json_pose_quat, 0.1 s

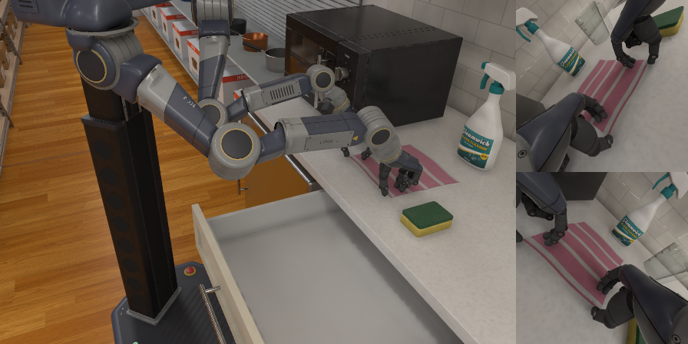R 629 83 158, 0 1 -100, 61 79 1, 31, tips 15 24 124, 23 70 125, 6 70 125, -10 40 66, -21 39 59. L 509 212 159, 1 0 -100, -98 -21 -1, 31, tips 15 -24 124, 23 -70 126, 6 -69 125, -10 -40 66, -22 -39 60. Camera 664 -846 783, -33 77 -55, 92 39 0
{"right": {"position": [0.629, 0.083, 0.158], "rotation": [0.001, 0.323, 0.946, 0.003], "gripper": 0.031, "thumb": [0.015, 0.024, 0.124], "index": [0.023, 0.070, 0.125], "middle": [0.006, 0.070, 0.125], "ring": [-0.010, 0.040, 0.066], "little": [-0.021, 0.039, 0.059]}, "left": {"position": [0.509, 0.212, 0.159], "rotation": [0.004, -0.778, 0.628, -0.003], "gripper": 0.031, "thumb": [0.015, -0.024, 0.124], "index": [0.023, -0.070, 0.126], "middle": [0.006, -0.069, 0.125], "ring": [-0.010, -0.040, 0.066], "little": [-0.022, -0.039, 0.060]}}

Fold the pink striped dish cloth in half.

{"right": {"position": [0.629, 0.082, 0.154]}, "left": {"position": [0.508, 0.212, 0.154], "middle": [0.006, -0.070, 0.125], "little": [-0.021, -0.039, 0.060]}}
